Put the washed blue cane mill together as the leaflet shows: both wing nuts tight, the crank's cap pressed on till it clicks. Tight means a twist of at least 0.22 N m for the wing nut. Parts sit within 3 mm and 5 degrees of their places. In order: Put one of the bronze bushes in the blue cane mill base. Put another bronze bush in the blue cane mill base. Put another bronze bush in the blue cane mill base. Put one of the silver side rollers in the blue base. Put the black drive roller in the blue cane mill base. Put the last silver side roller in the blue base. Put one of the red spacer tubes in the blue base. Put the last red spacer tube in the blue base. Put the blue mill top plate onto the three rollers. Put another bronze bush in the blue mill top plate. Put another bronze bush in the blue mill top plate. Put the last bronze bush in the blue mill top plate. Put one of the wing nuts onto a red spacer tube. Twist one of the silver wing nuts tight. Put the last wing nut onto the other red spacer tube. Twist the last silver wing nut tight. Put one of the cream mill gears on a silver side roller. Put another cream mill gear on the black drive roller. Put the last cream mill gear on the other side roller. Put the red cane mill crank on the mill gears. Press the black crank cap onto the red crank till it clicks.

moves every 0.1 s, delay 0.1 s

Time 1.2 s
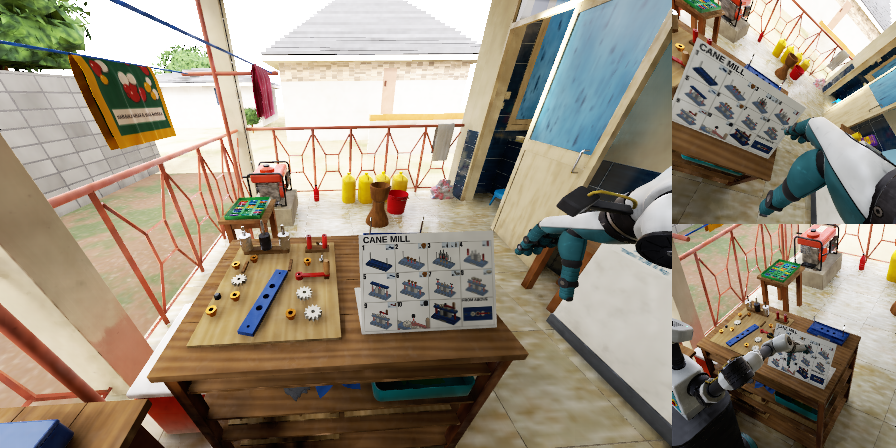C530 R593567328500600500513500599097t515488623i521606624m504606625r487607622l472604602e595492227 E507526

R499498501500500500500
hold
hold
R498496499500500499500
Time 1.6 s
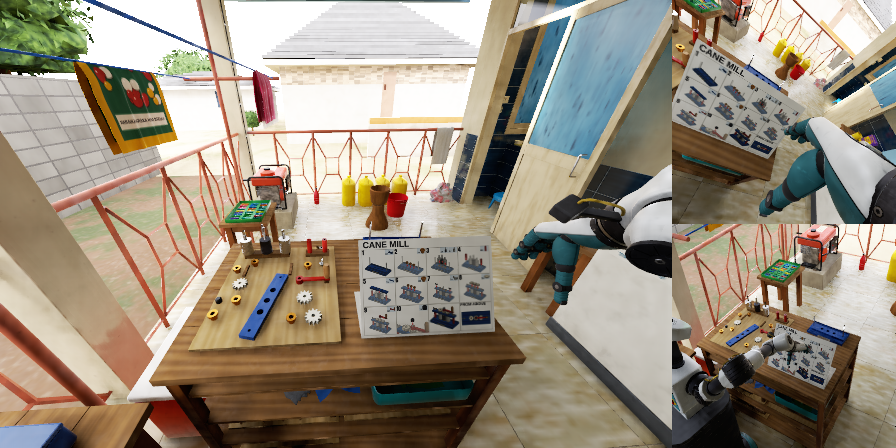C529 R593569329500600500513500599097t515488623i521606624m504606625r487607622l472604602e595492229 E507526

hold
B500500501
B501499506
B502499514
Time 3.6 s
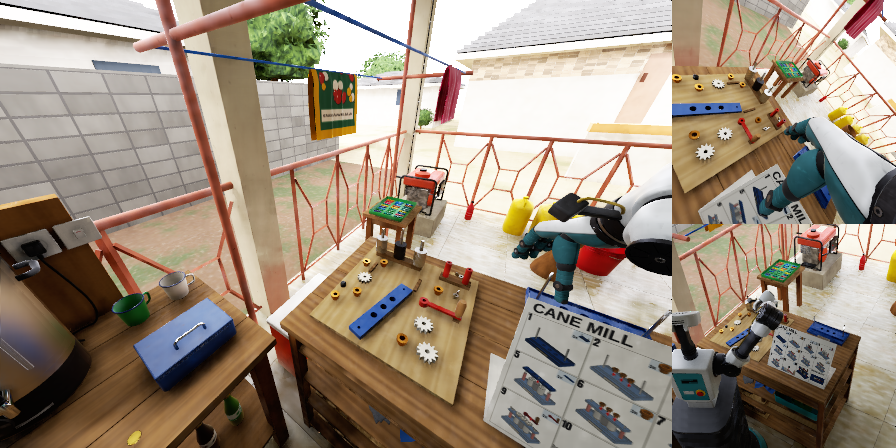C529 R593568329500600500513500599097t515488623i521606624m504606625r487607622l472604602e594491225 E507526

B514493583
R499498500 B514493582
B513493580
B513493576
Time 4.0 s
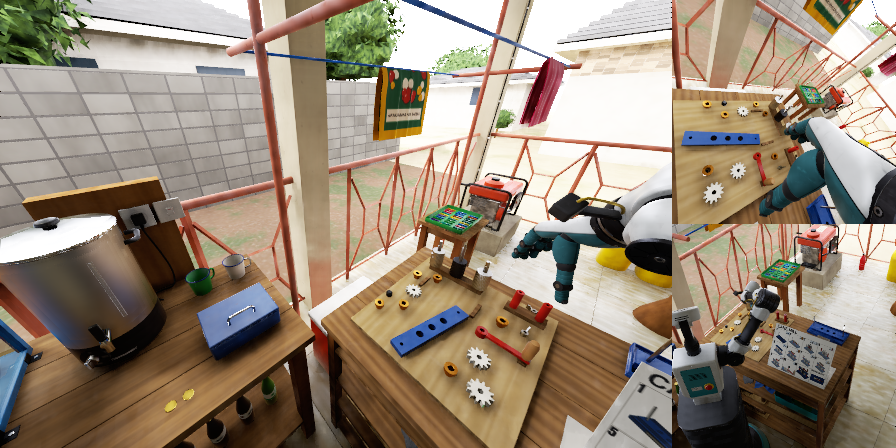C529 R593568329500600500513500599097t515488623i521606624m504606625r487607622l472604602e594491225 E507526

B512493573
B512494569
B511495563
B510495558
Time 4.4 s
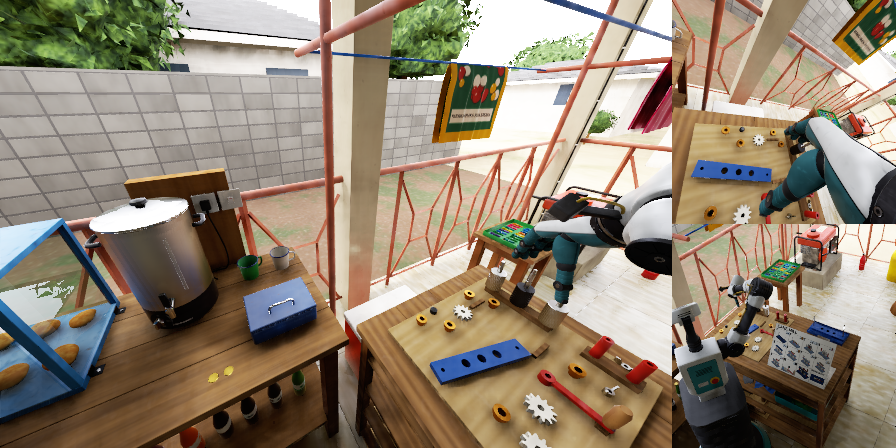C529 R593568329500600500513500599097t515488623i521606624m504606625r487607622l472604602e594491226 E507526

B509495553
B508496547
B506496540
B505497533
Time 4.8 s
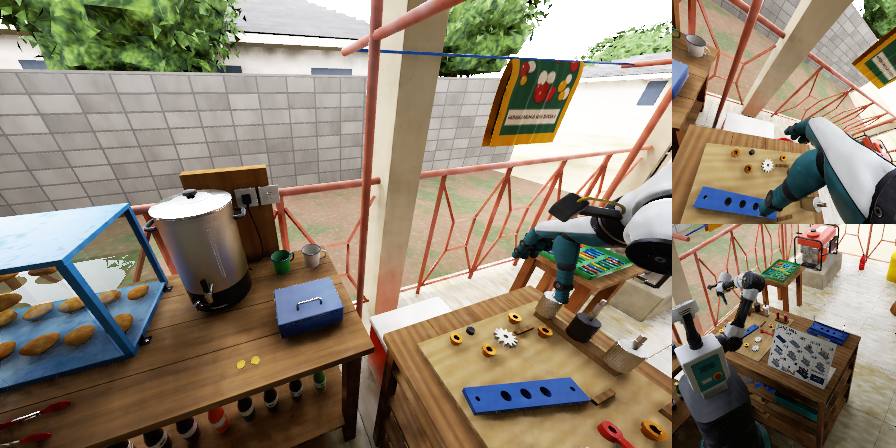C529 R593568329500600500513500599097t515488623i521606624m504606625r487607622l472604602e594491226 E507526

B504498525
B503498518
B502499510
hold
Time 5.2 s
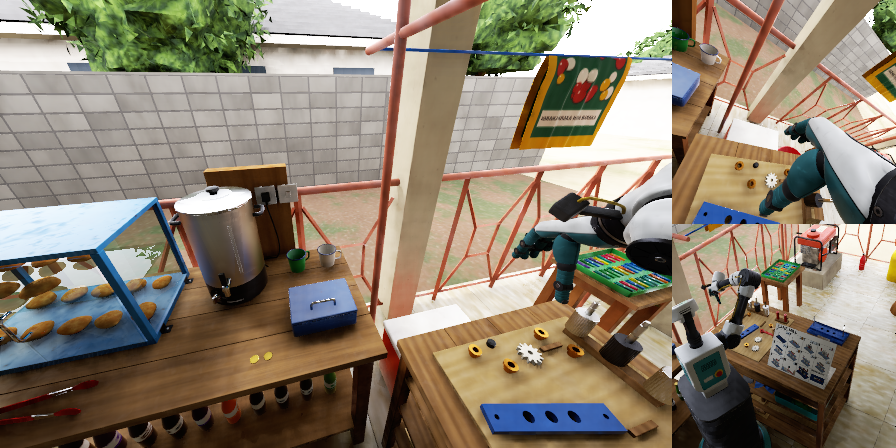C529 R593568329500600500513500599097t515488623i521606624m504606625r487607622l472604602e595491228 E507526

hold
hold
hold
hold
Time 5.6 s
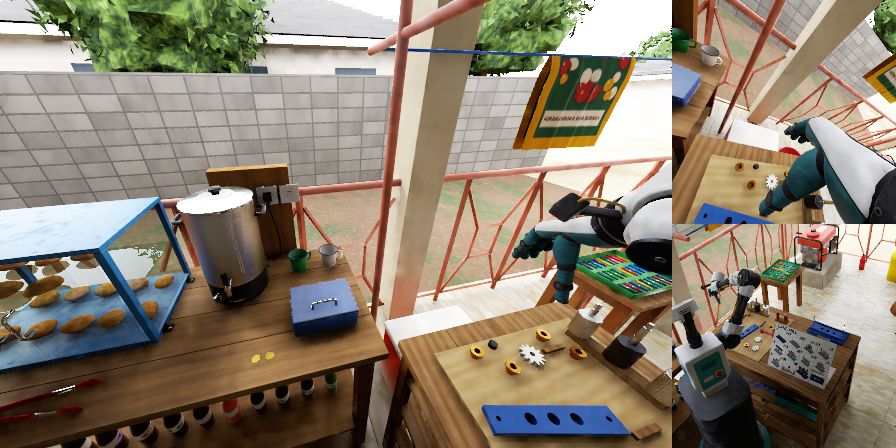C529 R593568329500600500513500599097t515488623i521606624m504606625r487607622l472604602e595491229 E507526

R501499499
R503498499
R505498498501499499500
R506498498
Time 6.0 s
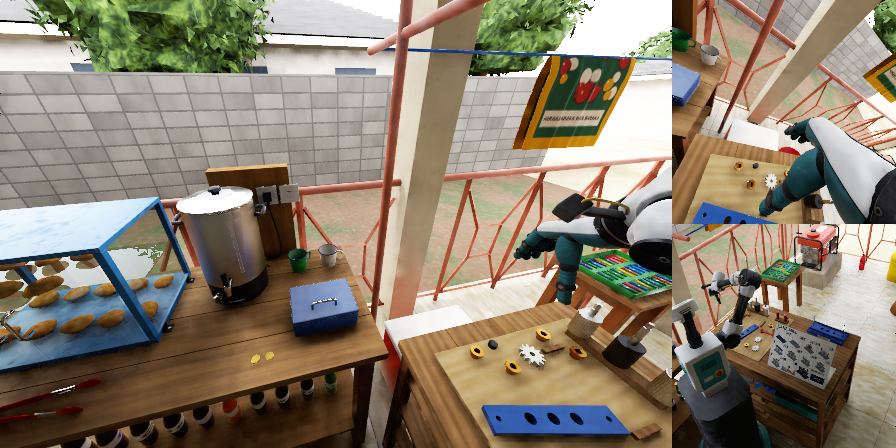C529 R595568329500600500513500599097t515488623i521606624m504606625r487607622l472604602e596492228 E507526

R508499497501499499500
R510499497501499499500
R511500497501498499500
R512501497501498499500
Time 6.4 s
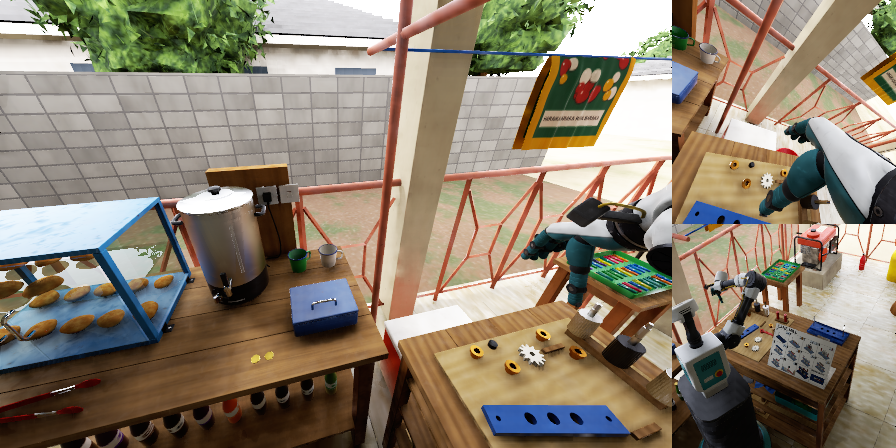C529 R598569328502600501511498599097t515488623i521606624m504606625r487607622l472604602e601497225 E507526

R513502497502499499500
R515503497502499498500
R516504497502498498500
R516505497502498498500
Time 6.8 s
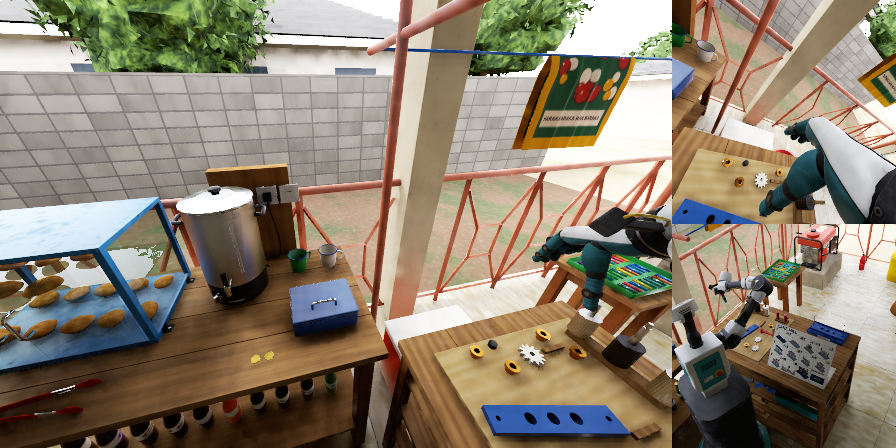C529 R605570327503600504509496600097t515488623i521606624m504606625r487607622l472604602e610507221 E507526

R516507497502499498500
R516509498502499498500
R516510498502499498500
R516512499502499498500
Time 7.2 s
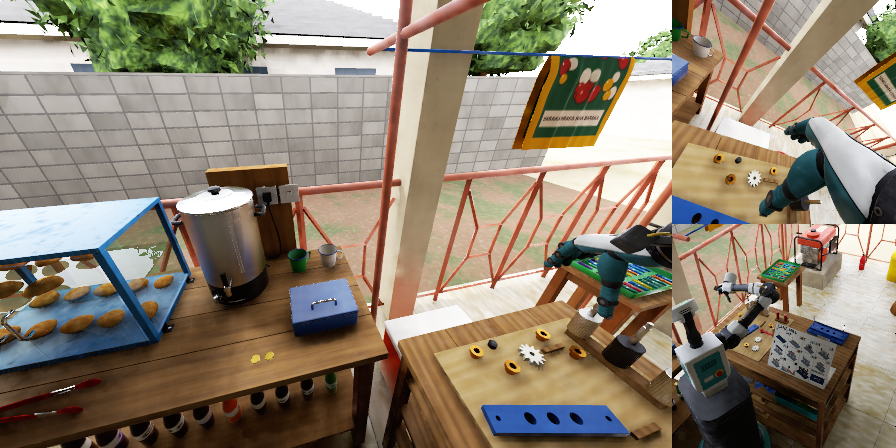C529 R611574326505600507507493600097t515488623i521606624m504606625r487607622l472604602e618521218 E507526

R514513500
R513515501501500498500
R511516501501500498500
R509519502502500498500
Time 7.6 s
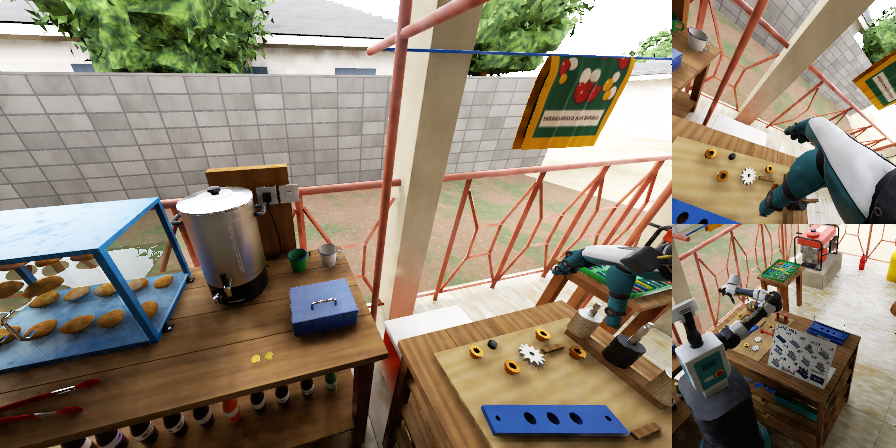C529 R618580326507599509506491599097t515488623i521606624m504606625r487607622l472604602e624539217 E507526

R507520503e503562508
R505521505e498555510
R503520505500501499500e495549512
R499521506
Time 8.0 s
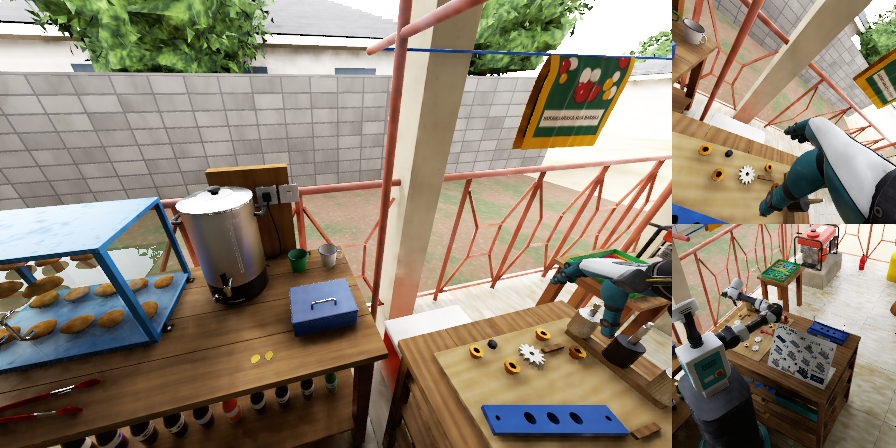C529 R621588327508599511506489599097t515488623i521606624m504606625r487607622l472604602e625562220 E507526

R496521507500501500500
R493522507499500501500
R491521507
R489520508498500501500
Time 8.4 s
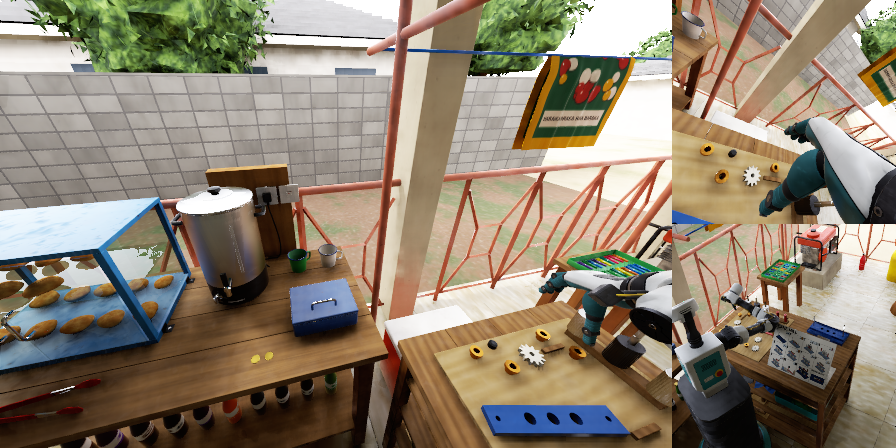C529 R620597330507599510507489599097t515488623i521606624m504606625r487607622l472604602e621583227 E507526

R486519508
R484517508498500501500
R483516507498500501500
R482514507497500502500
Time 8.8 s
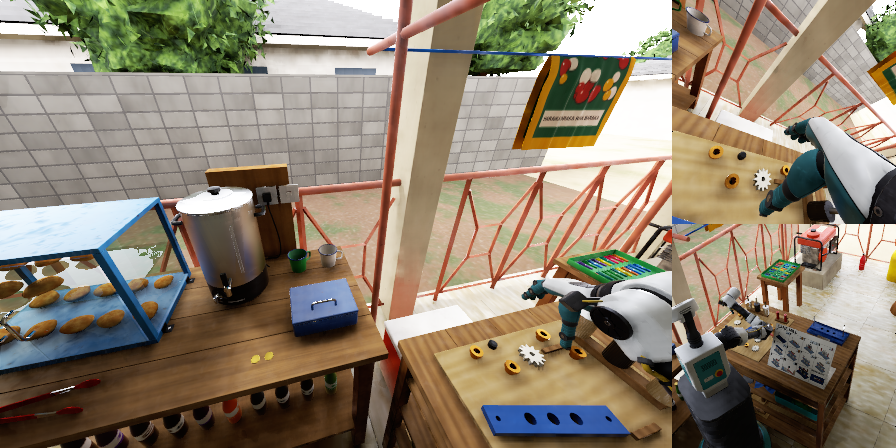C529 R615605333506600508507492599097t515488623i521606624m504606625r487607622l472604602e613599235 E507526

R481513507
R481511507498499501500
R481510506498499501500
R482507505498499502500
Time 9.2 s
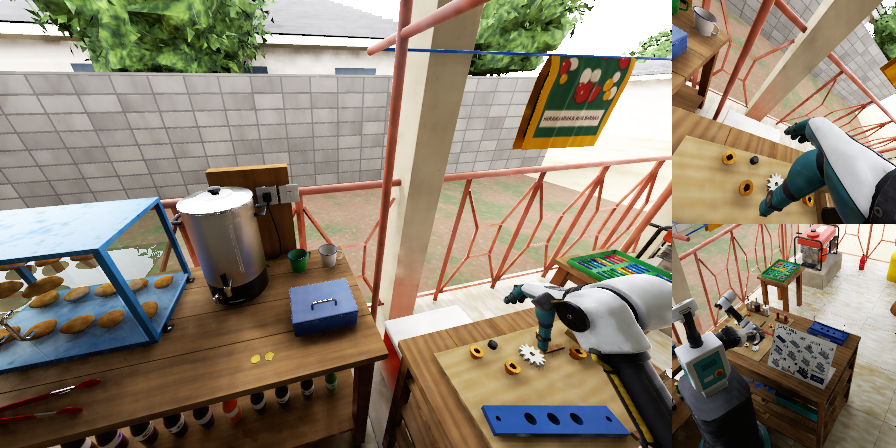C529 R608611336503600505506495600097t515488623i521606624m504606625r487607622l472604602e603609244 E507526

R482506504498499502500
R484505503498499501500
R486504503498499501500
R488503502498499501500
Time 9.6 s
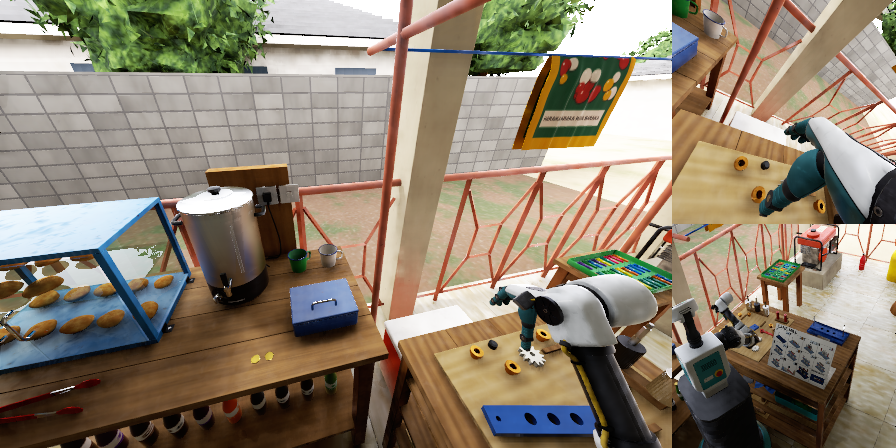C529 R602614337501600502505498600097t515488623i521606624m504606625r487607622l472604602e594615250 E507526

R490501501
R492500501
hold
hold
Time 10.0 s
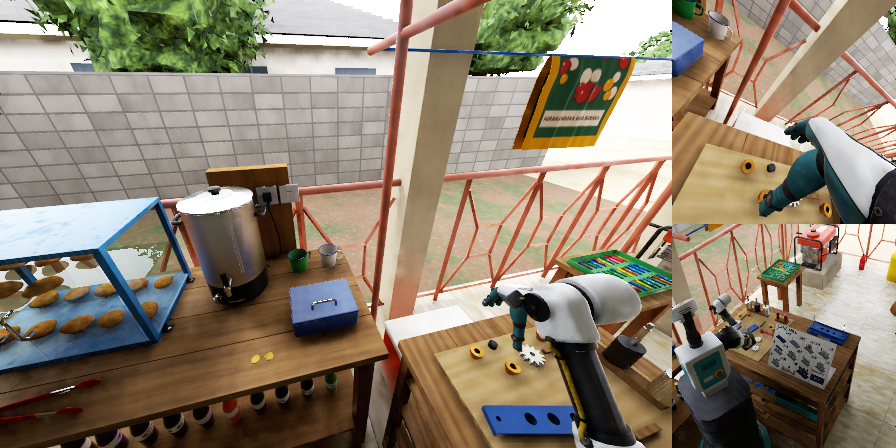C529 R598616338500600500504500600097t515488623i521606624m504606625r487607622l472604602e590617253 E507526

hold
hold
R498498499
R497497499
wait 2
R498498499
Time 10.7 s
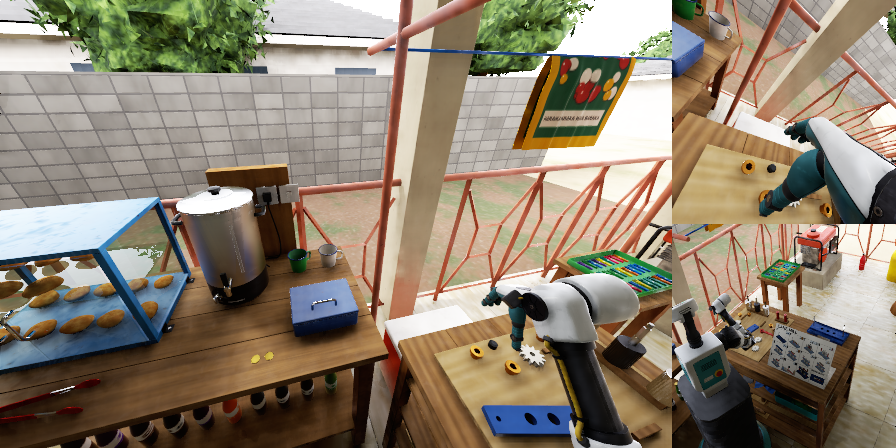C529 R598615338500600500504500600097t515488623i521606624m504606625r487607622l472604602e589617253 E507526

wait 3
Rr500498500
Ri501500500m501500500r500475500l501490505
Ri502500500m502500500r501445484l504460505
Rr502440459l507438484
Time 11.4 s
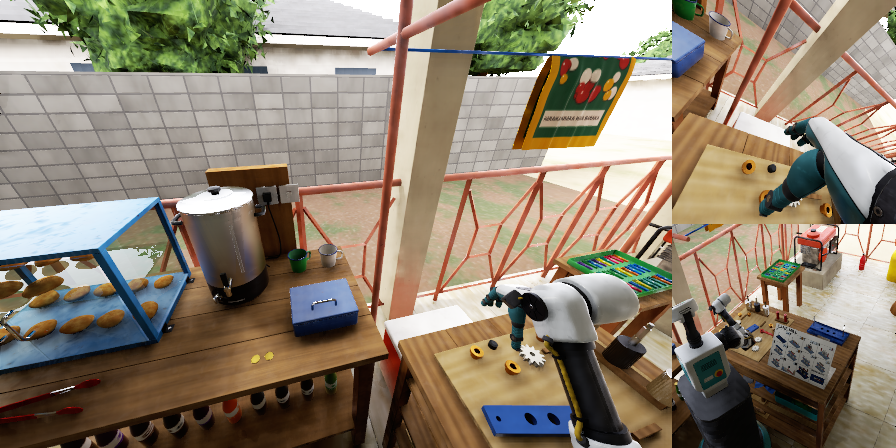C529 R598615338500600500504500600097t515488623i522605624m504606625r487592622l472599605e589618253 E507526

Ri502500500r502461446l506447457
Rl503474456
Rl500497472
Rl500501492
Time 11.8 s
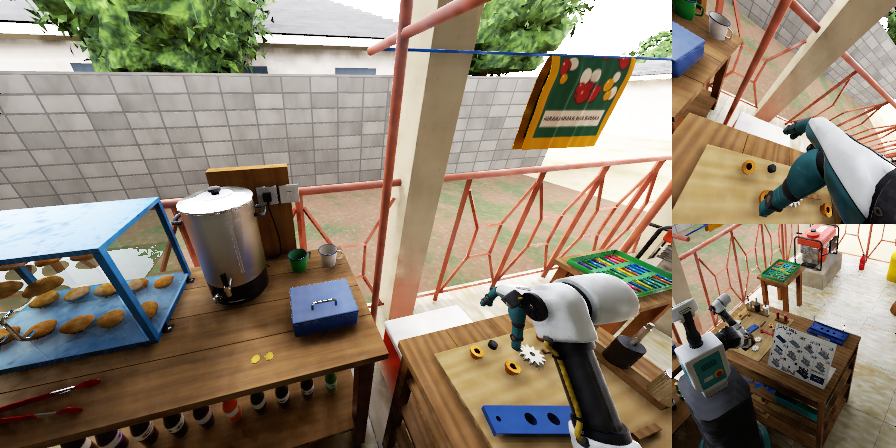C529 R598615338500600500504500600097t515488623i524605624m506606625r490540568l479538566e589618253 E507526

R499500500t500506501i500491501m500493500l501501496
R498509501500499501500t500512501i500485501m500488500
R496520501t500513501i500486500m500488500
R495531502t500513500i500489500m500488500l500500499
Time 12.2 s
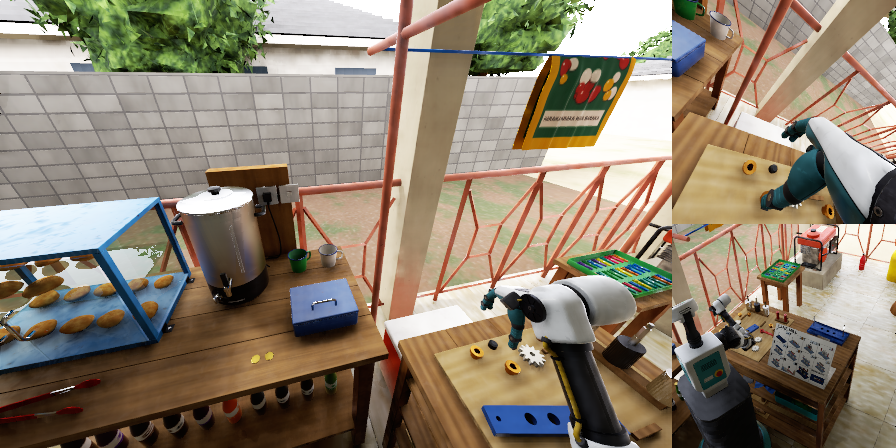C529 R598618339500600500504500600085t515496624i524593626m506597625r490540567l479539560e589618253 E507526

R494538503t500512500i500488500m500488500
R494541503t500513500i500487500m500488500
R494539503t500512500i500495500m500488500
R495531502500499500500t500504500i500496500m501495500
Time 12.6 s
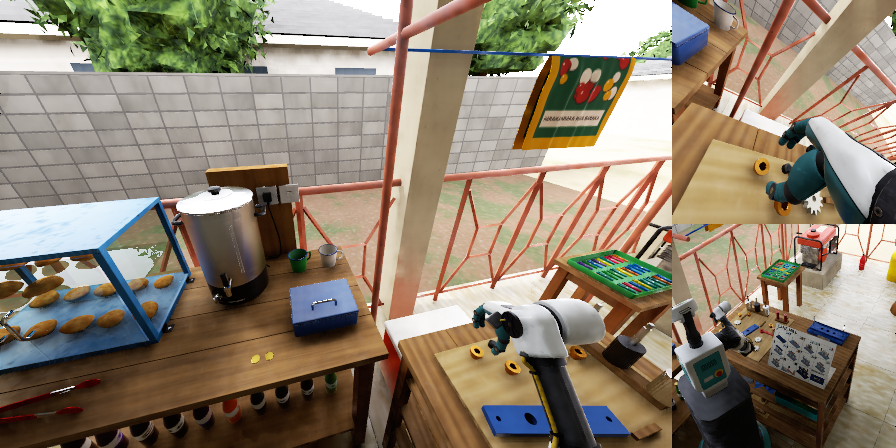C529 R596633340499600500504500600055t515511624i524579625m506583625r490540567l478539560e583624249 E507526

R496521501t500503500m501495500
R498510500t500499500i500499500m500499500r500500499
Rt500507499i500496499m500495499r500500498l500500499
Rt499500500i500499500m500499500r501500500l501500500
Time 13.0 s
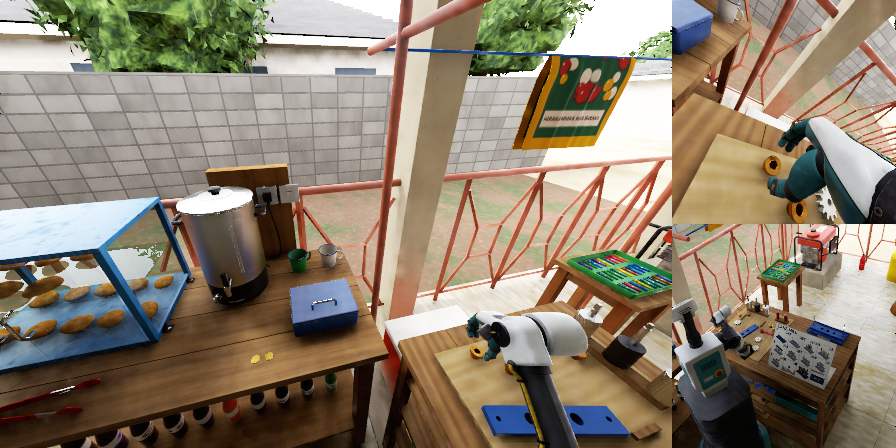C529 R595641341499600500503500600048t515515624i524577625m506577625r490540566l478539560e579627247 E507526

Rt500507499i500496499m500496499r500500499l501500499
Rt500499500i500501500m500501500r500500501l501500501
R499502500
R500507500500500499500i500502501
R500513500
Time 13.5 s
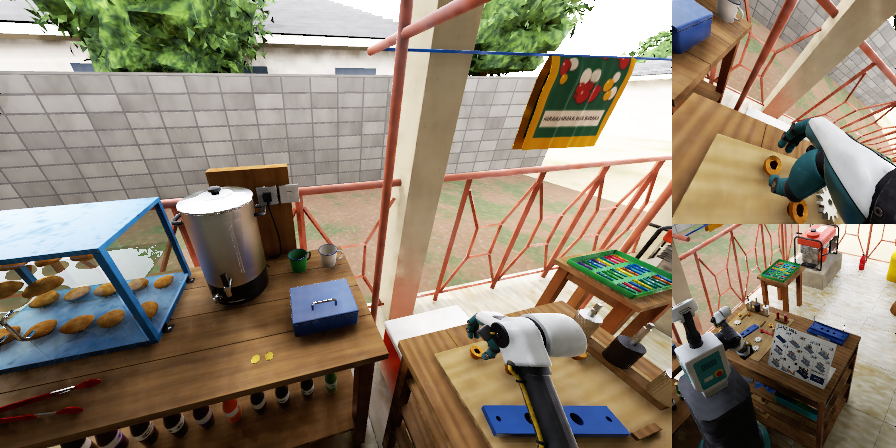C529 R595642341499600500503500600043t515518624i524576625m506576625r490540566l479539560e579627246 E507526

R500516500
R500513500
R499505499
R499500499
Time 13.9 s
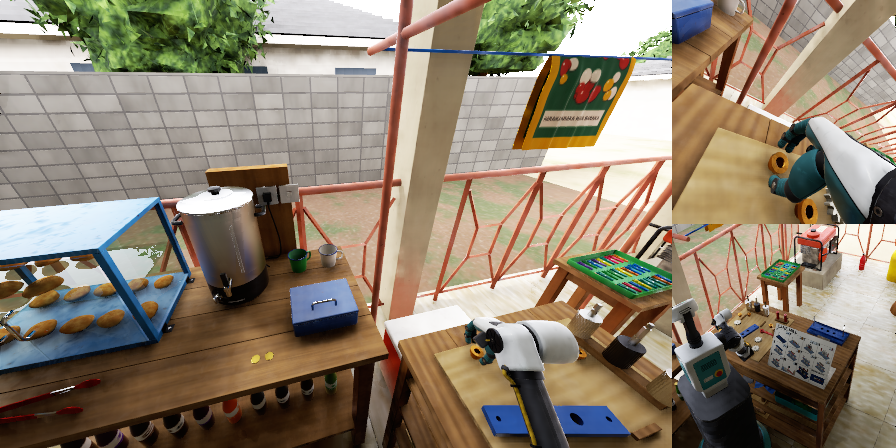C529 R595648341500600500503500600044t515518624i524576626m506576625r490540566l479539560e577628245 E507526

Rt500501501i500498500
Rt500505501i500494500m500496501
hold
Rt500505500i500494500m500495500
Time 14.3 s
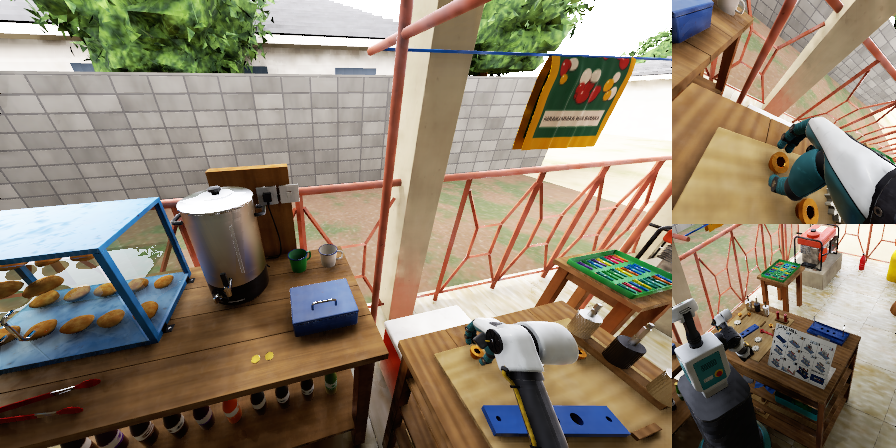C529 R595648341500600500503500600039t515520625i524573626m506574625r490540566l479539560e577628245 E507526

Rt500506500i500494500m500494500
Rt500506500i500494500m500494500
Rt500506500i500494500m500495500
Rt500500499i500499500m500494500
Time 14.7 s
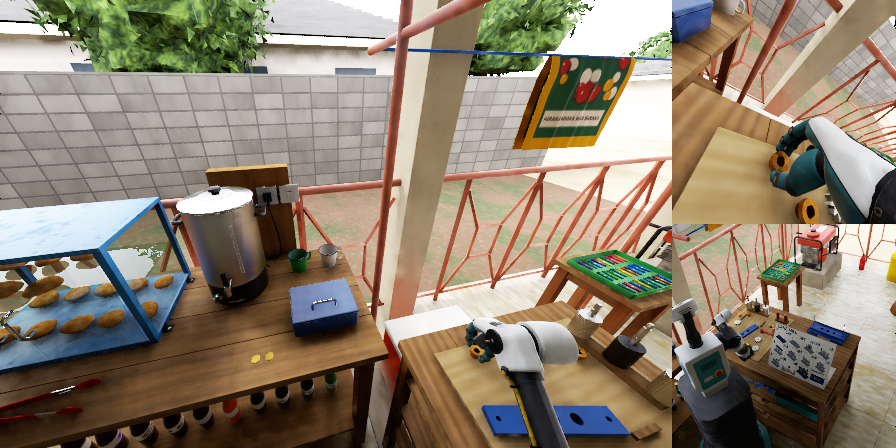C529 R595648341500600500503500600028t515525625i524567626m506568626r490540566l479539560e577628245 E507526

Rt500506498i499496499m500498499r500500499l500500499
Rt501512497i499494498m500496498r500500497l500500498
Rt502519496i499492498m500495497l500500497
Rr500500497l501500497
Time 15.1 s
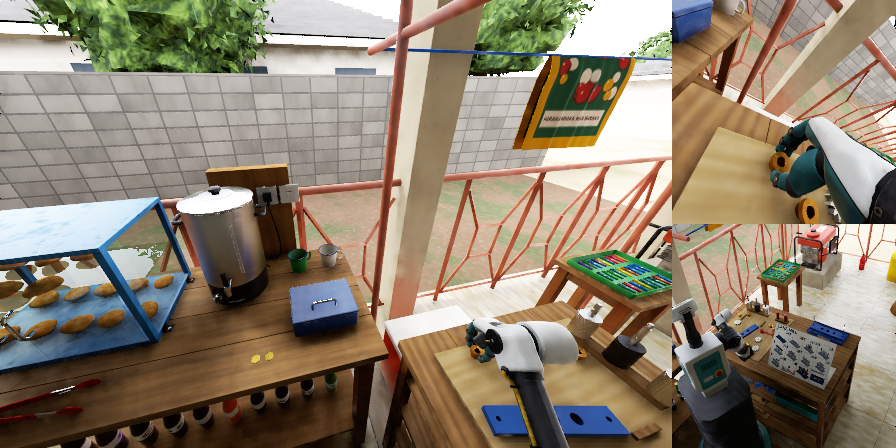C529 R595648341500600500503500600026t515525624i524565626m507567625r490540565l479539559e577628245 E507526

Rt502516496i499492498m499493498r500500497
Rr500500497l501501497
Rm499492497r500500497
hold
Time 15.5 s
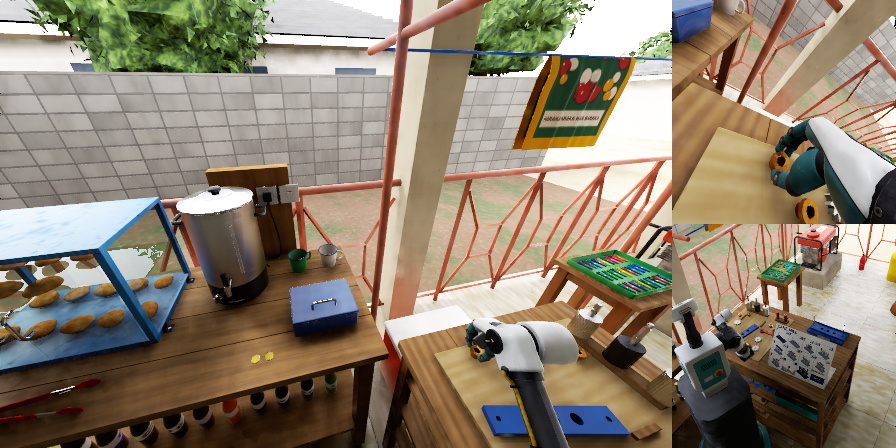C529 R595648341500600500503500600025t515527625i524566626m506567626r490540561l479540555e577628245 E507526

Ri498491497m500493497r500501497l500500498
R499495499
R497490500
R491482502500499500500i499492498r500501498l500501498
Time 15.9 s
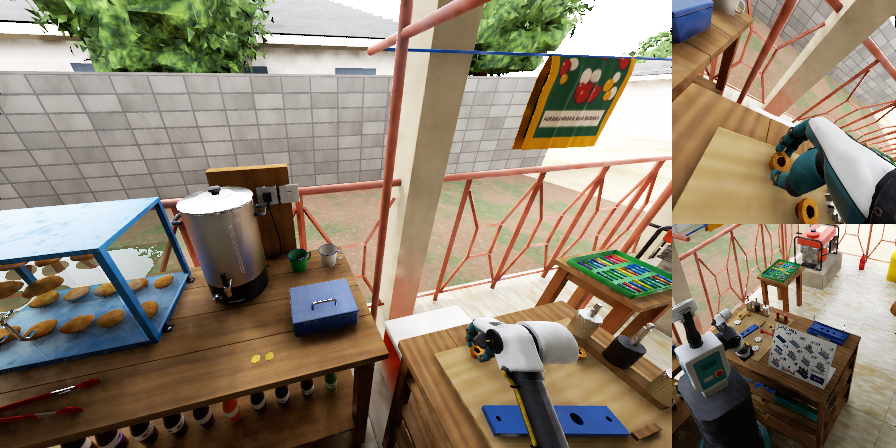C529 R595648341500600500503500600025t515526625i524565626m506566625r490541558l479540553e577628245 E507526

R482475506500497500500
R470467510500495500500
R461464513500494500500r499501499l500501499
R456462515500493500500
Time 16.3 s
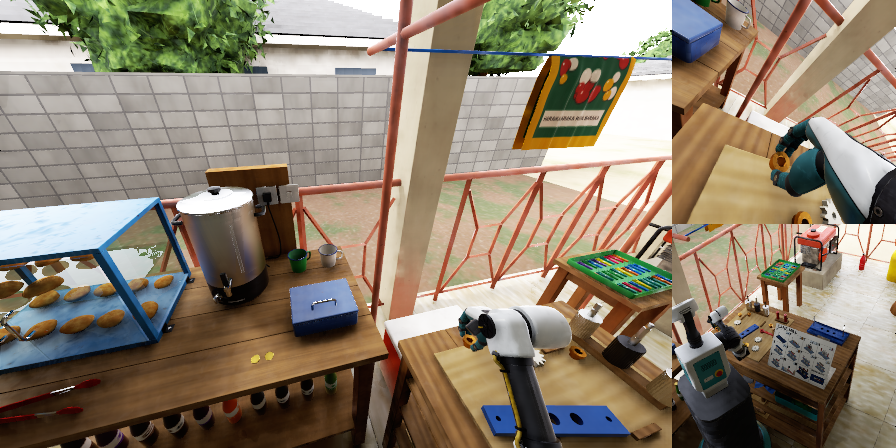C529 R587638344500600500498500600025t515526625i524566626m506567625r490541557l478541551e573628251 E507526

R454463515500493500500
R455464514500493500500
R458467513500493500500
R466472511500495500500
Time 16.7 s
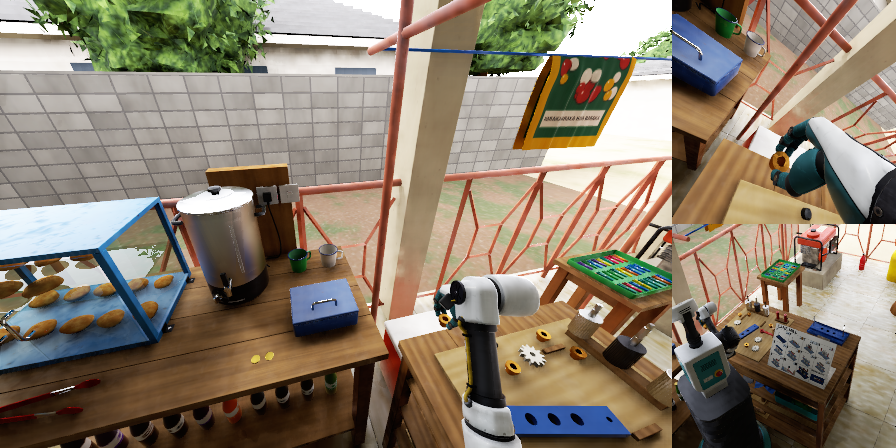C529 R570624350500600500489500599025t515526625i524566626m506567625r490542556l478542551e557625266 E507526

R474479507500496500500
R486488503
hold
hold
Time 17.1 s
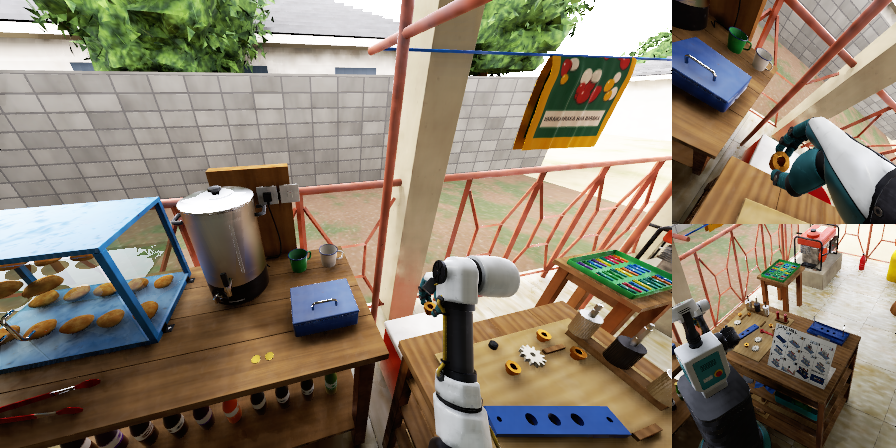C529 R562618353500600500484500599025t515526625i524566626m506567625r490542556l478542551e546621274 E507526

hold
hold
hold
B497500501
B491499503
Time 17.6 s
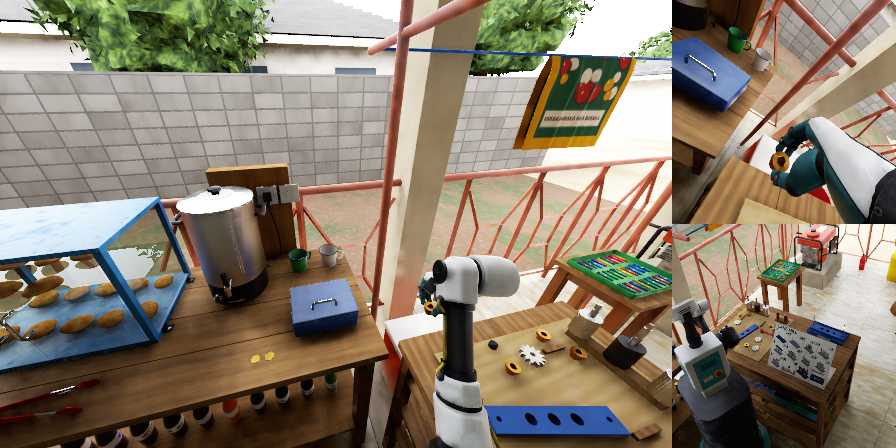C529 R562618353500600500484500599025t515526625i524566626m506567625r490542556l478542551e546620274 E507526

B484499504
B478499505
R498497497 B472498507
B466497509
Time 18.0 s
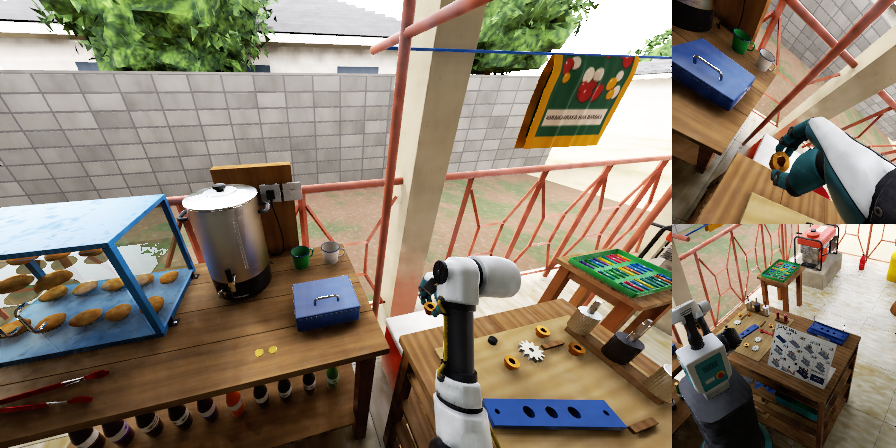C529 R562618352499600500484500599025t515526625i524566626m506567625r490542556l478542551e546621273 E507526

B461497510
B456497511
B451497512
B446496513
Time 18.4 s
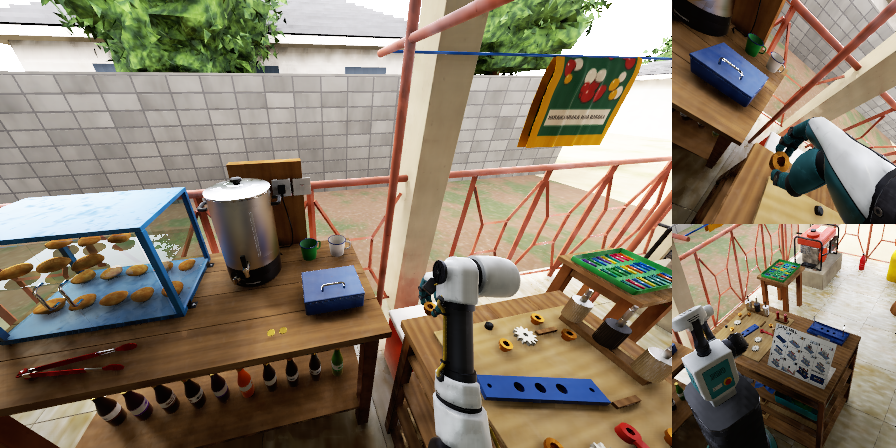C529 R561618352499600500484500599025t515526625i524566626m506567625r490542556l478542551e546621273 E507526

B442496514
B438496516
B436495516
B433495517
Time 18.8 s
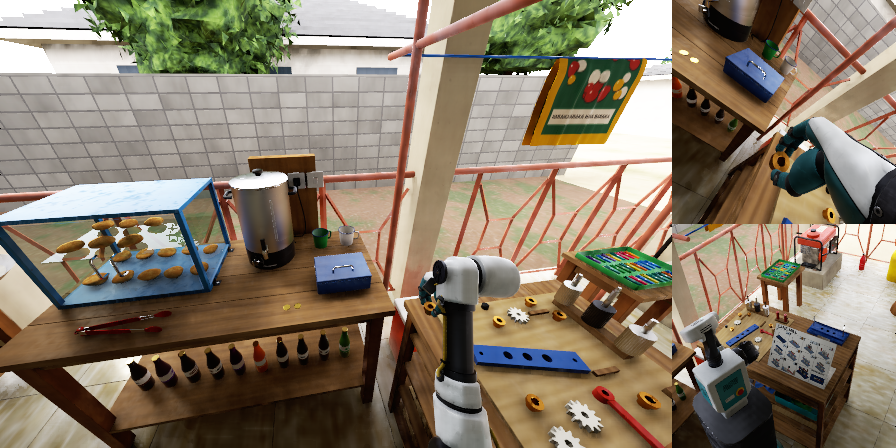C529 R561618352499600500484500599025t515526625i524566626m506567625r490542556l478542551e546621273 E507526

B430495517
B428494518
B427494518
B427495519
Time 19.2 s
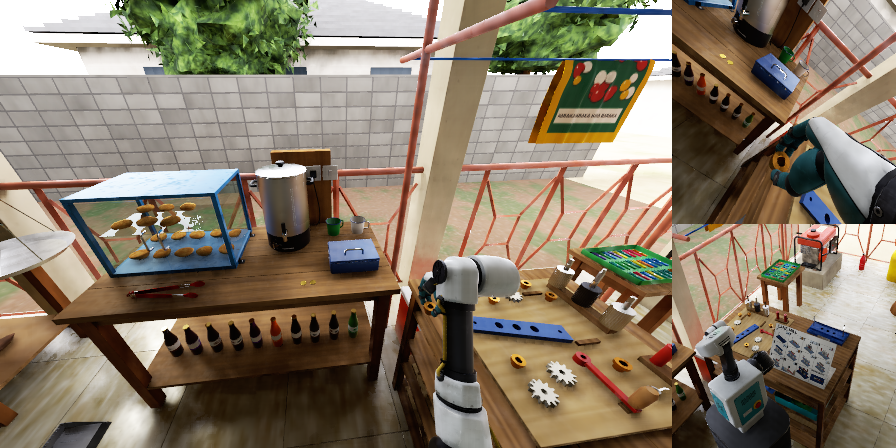C529 R562618352500600500484500599025t515526625i524566626m506567625r490542556l478542551e546620273 E507526

B426495519
B426494518
B427494518
Ri498491497m500494498r500501500 B429494518
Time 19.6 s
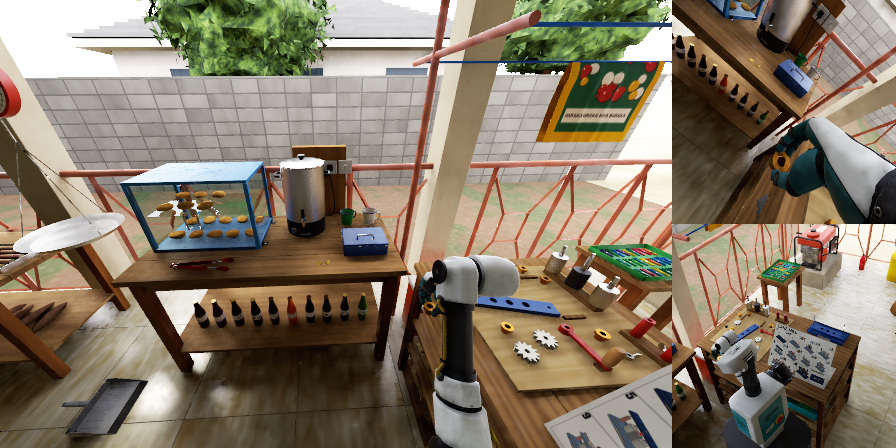C529 R562618353500600500484500599025t515526625i524566626m506567625r490542556l478542551e546620274 E507526

B430495517
B434495516
B436495516
B439495516
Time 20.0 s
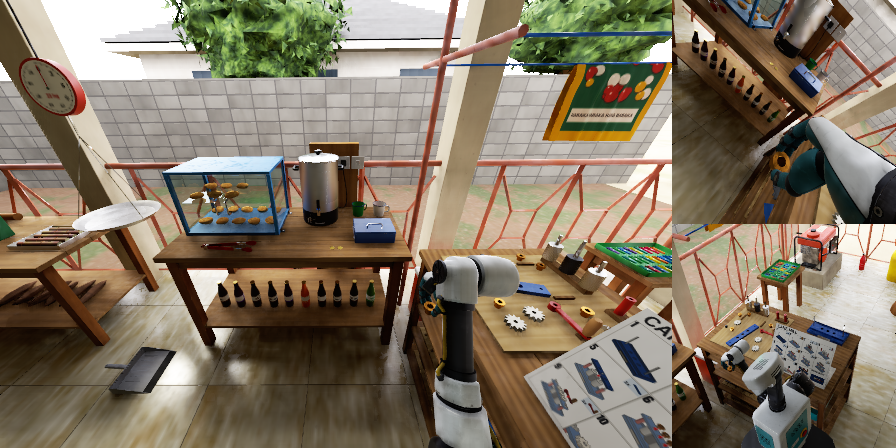C529 R562618353500600500484500599025t515526625i524565625m506567625r490543556l478542551e546621274 E507526

B444496514
B448497513
B453497512
B457497511
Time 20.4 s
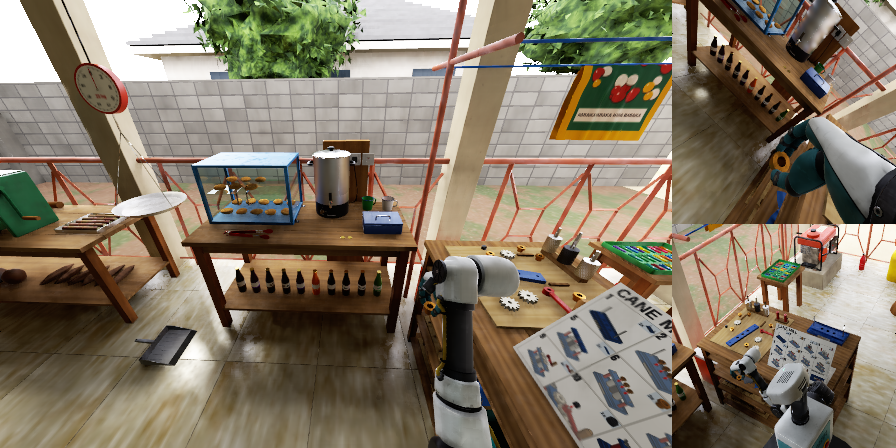C529 R562618353500600500484500599025t515526625i524565625m506567625r490543556l478542551e546621275 E507526

B462497509
B469498508
B474498507
B480499505
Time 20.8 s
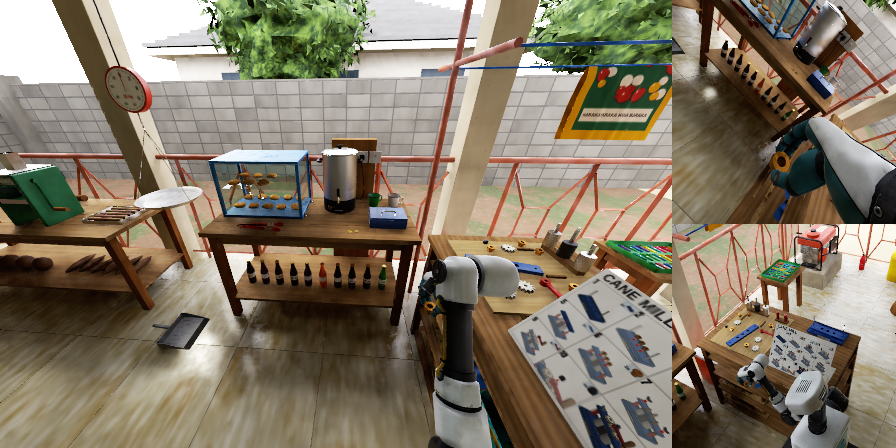C529 R562617353500600500484500599025t515526625i524565625m506567625r490543556l478542551e546621275 E507526

B486499503
R499499501 B492499502
hold
B498499502
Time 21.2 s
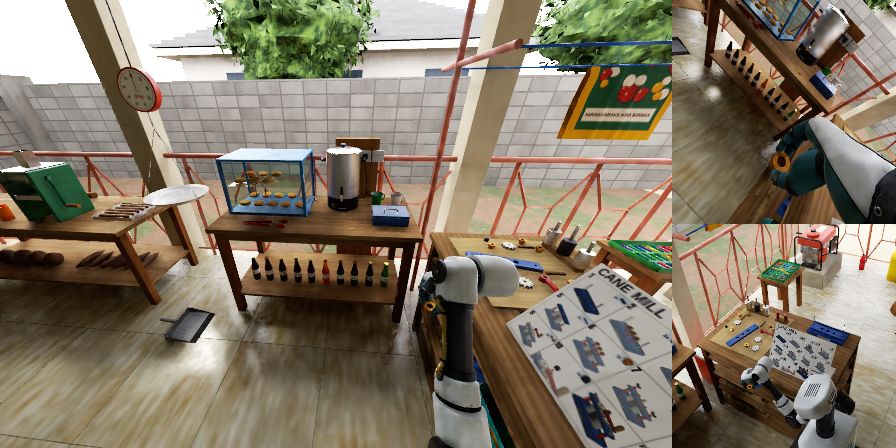C529 R562618353500600500484500599025t515526625i524565625m506567625r490543556l478542551e546621275 E507526

B496496505
B493493508
B489491511
B486489514
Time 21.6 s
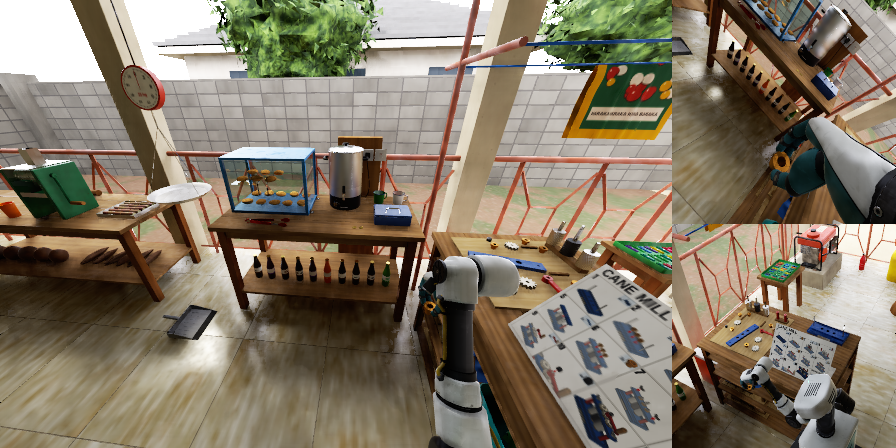C529 R562618352500600500484500599025t515526625i524565625m506567625r490543556l478542551e547620273 E507526

B484487516
B482485519
Rt501515496 B479482522
B477480524
